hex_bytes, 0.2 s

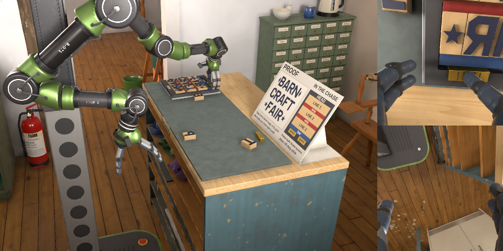R -176 780 1203, 27 96 5, 95 -27 17, 126, tips 0 -75 146, 12 74 147, -12 74 147. L 121 820 2027, 0 100 0, -30 0 95, 64, tips 0 41 145, 12 -40 147, -12 -41 147. Base. Camera 876, 0 47 89, 100 1 0

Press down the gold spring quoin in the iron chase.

8008008008008008000008008008008008008008008008007FE80482A8008008007BC800800800800800800800800800800800800
